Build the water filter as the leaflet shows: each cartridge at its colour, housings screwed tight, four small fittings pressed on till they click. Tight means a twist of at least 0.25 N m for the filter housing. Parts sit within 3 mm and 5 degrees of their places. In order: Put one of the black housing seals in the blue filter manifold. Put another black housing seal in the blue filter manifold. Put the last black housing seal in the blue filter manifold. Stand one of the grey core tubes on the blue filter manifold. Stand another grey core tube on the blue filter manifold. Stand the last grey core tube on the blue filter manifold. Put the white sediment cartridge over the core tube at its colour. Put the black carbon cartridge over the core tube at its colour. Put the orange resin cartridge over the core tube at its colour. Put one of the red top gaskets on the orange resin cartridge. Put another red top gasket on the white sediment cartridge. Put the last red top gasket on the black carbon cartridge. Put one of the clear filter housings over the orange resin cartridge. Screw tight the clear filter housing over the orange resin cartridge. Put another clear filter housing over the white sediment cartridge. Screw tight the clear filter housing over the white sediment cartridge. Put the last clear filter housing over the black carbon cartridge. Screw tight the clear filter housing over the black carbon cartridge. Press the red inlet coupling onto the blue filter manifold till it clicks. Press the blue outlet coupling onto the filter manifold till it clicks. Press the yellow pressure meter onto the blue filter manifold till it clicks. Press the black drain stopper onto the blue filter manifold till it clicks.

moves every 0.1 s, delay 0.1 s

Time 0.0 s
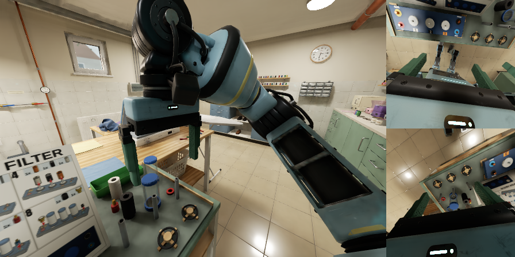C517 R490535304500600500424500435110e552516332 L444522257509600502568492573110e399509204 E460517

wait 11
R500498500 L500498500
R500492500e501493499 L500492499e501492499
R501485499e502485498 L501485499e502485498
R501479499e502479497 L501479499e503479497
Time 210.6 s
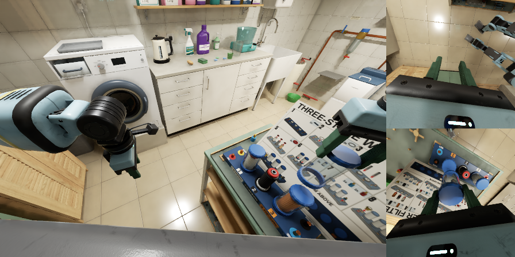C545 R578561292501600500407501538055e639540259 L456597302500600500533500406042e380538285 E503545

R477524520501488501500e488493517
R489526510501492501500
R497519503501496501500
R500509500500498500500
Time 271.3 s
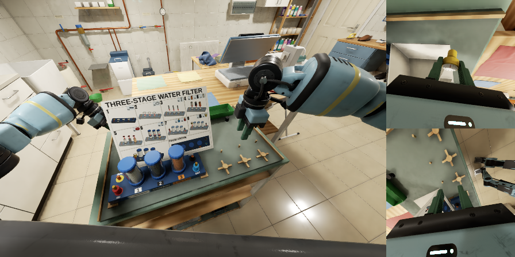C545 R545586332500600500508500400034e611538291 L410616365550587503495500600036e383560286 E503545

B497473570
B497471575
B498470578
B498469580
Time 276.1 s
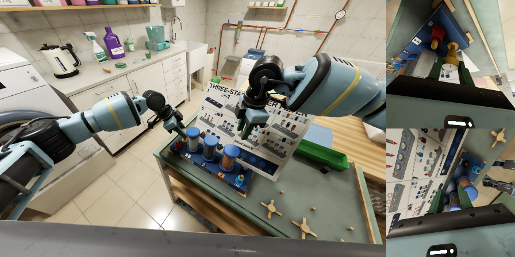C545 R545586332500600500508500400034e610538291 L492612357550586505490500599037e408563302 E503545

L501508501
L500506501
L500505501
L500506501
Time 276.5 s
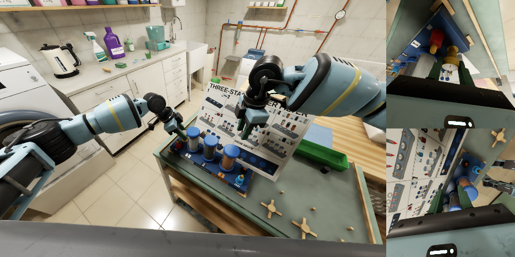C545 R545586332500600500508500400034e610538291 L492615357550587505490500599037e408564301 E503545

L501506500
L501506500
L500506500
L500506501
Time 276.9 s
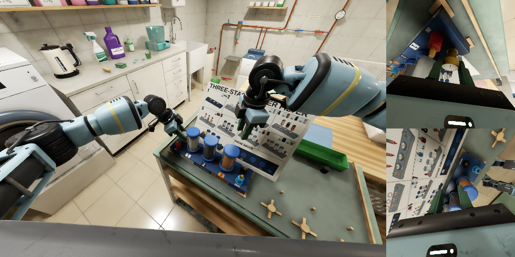C545 R545586332500600500508500400034e611538291 L492617357550586505490500599037e408565301 E503545

hold
hold
L500505500
L500503500
L500502500
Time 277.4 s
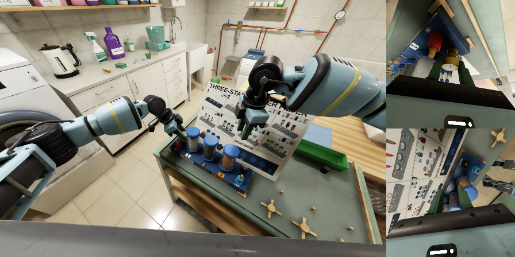C545 R545586332500600500508500400034e610538291 L492617357550586505490500599036e408565301 E503545

L500500500
hold
hold
L500499500
L500498500
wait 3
L500500500
hold
hold
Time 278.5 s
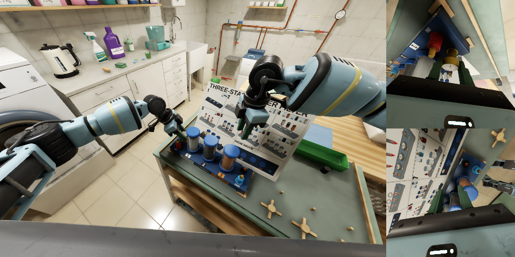C545 R545586332500600500508500400034e610538291 L492617357550586505490500599036e408565301 E503545

hold
L500500500500500500514
L500500500500500500513
hold
hold
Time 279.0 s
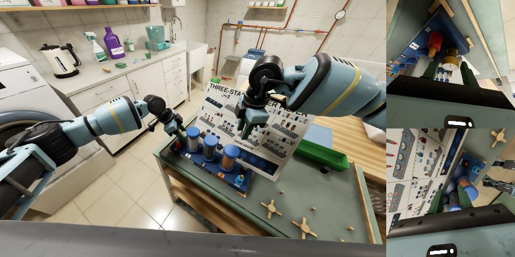C545 R545586332500600500508500400034e610538291 L492617357550586505490500599049e408565301 E503545

R503501497500499500507 L500496499
R511504491500496500500 L500485500
R522507483500493500500 L499478500500500503500
R533510476500489500500 L499483500499500509500
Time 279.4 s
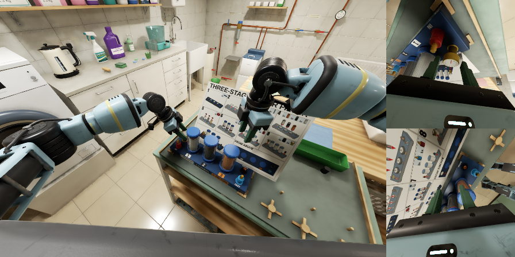C545 R549587329500600500512500401041e613538289 L492612357550587505490500599049e408564301 E503545

R540512473500487500500 L499490499499500514500
R543514473500486500500 L497493499499500516500
R543514473499486500500 L495494499498500516500
R542514472499486500500 L495494500498500516500
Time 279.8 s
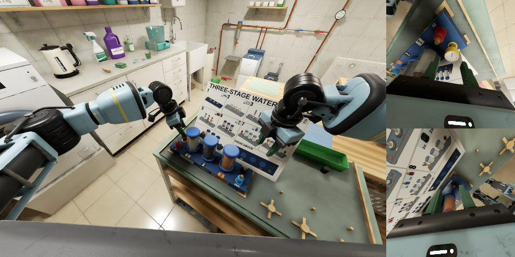C545 R565592318499600500531500405041e627542276 L490608356532595504490500599049e412557304 E503545

R543514474500485500500 L496493500499500516500
R546513478500485500500 L496493500499500516500
R548513482500486499500 L497494500499500514500
R551515489500486499500 L497495500499500511500e518487504
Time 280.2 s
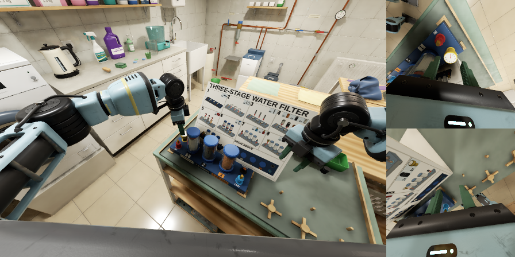C545 R587599307500600500553500415041e642545253 L488605356507600501490500599049e424550308 E503545

R551516496499486500500 L498496500499500508500
R551515503500486500500
R550515507500486500500
R549514512500485499500
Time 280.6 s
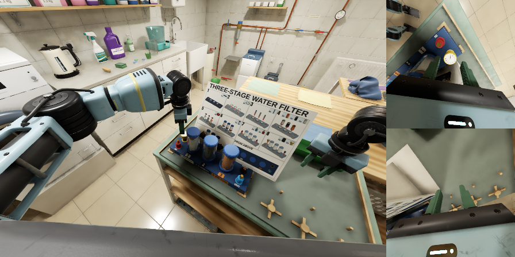C545 R607605307499600500567500426041e646546242 L488604356500600500490500599049e427547309 E503545

R548513516500485499500
R549514518500486500500
R548515519501486500500e499500506 L500500500
R546518518501486499500
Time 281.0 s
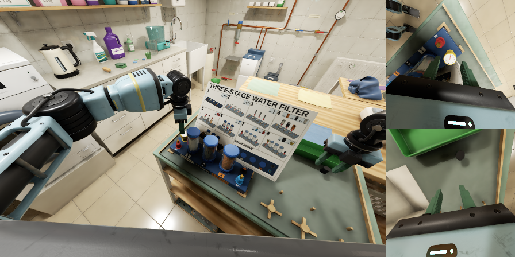C545 R628611314499600499581500442041e646547240 L488604356500600500490500599049e427547309 E503545

R539519515501487499500
R524519510500491500500
R511516505500495500500
R503509502
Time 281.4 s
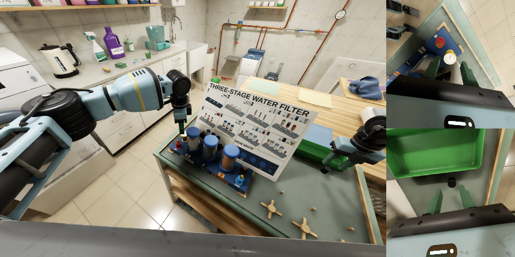C545 R642619319499600499590500455041e645548243 L488604356500600500490500599049e427547309 E503545

R501503500
hold
hold
R502512499
R503522499501500499500
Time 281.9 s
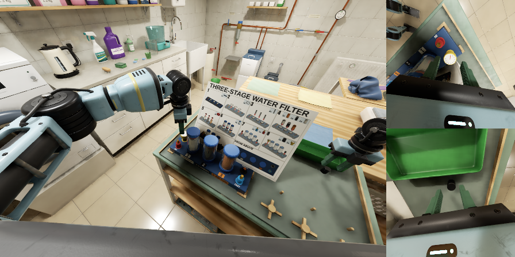C545 R642620320500600499590500456041e645549244 L488604356500600500490500599049e427547309 E503545

R502523499
R501516500500500500472
R500510500
R500504500
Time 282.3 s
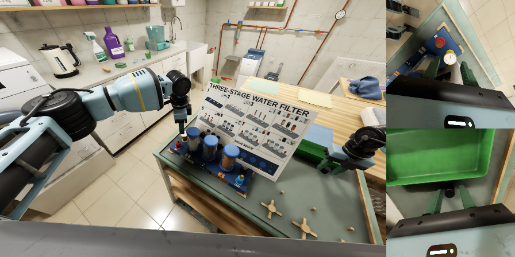C545 R643629319500600500590500456041e644551245 L488604356500600500490500599049e427547309 E503545

R500501500
hold
hold
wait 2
R497492497500497500500
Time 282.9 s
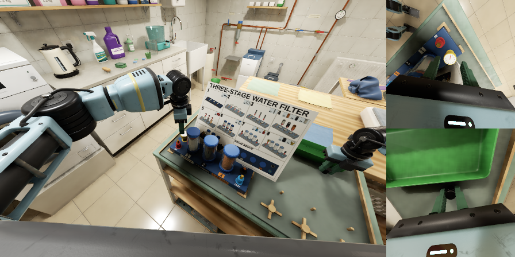C545 R643630319500600500590500456022e644551245 L488604356500600500490500599049e427547309 E503545

R491483493500493500500
R477480486500488500500
R465483479500485500500
R458487476500483500500
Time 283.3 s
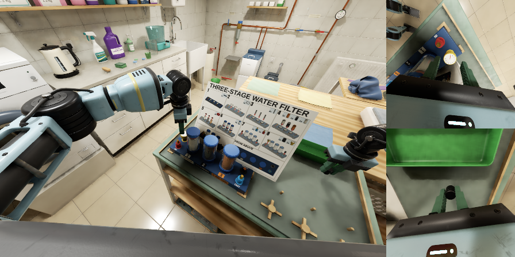C545 R634623313501600500596499471022e646549239 L488604356500600500490500599049e427547309 E503545

R456489476500482500500
R456491475499481501500
R457492475499482501500
R455493479499482501500
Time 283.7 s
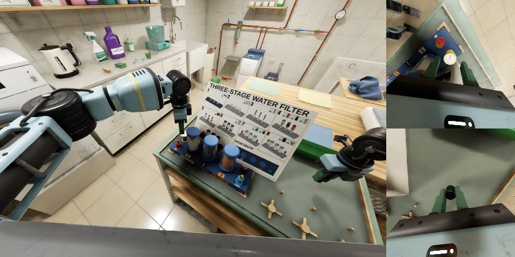C545 R618619304501600500600499495022e647548234 L488604356500600500490500599049e427547309 E503545

R454493484499482500500
R452493491500482500500e497499518
R452493496500482500500e495499526
R452492503499482501500e491500536
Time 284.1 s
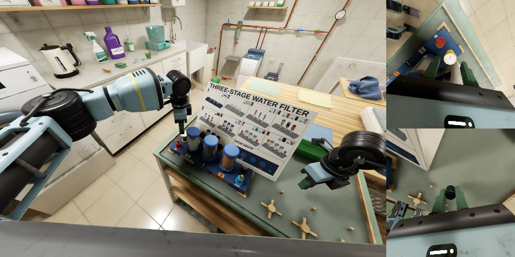C545 R598616298501600501598499522022e647548237 L488604356500600500490500599049e427547309 E503545

R452493509499482501500
R454492516500481500500
R455492521500481500500
R455493524500482500500
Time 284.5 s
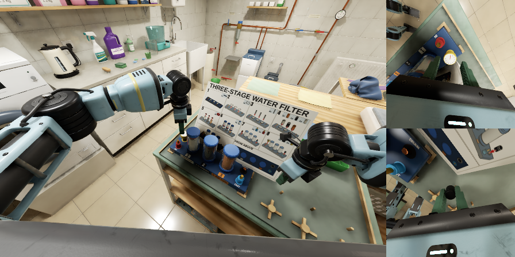C545 R578612302501600500588499548022e641549255 L488604356500600500490500599049e427547309 E503545

R455495524500482501500
R456498523500483501500
R459502521500484500500e469500538
R471509514501488500500
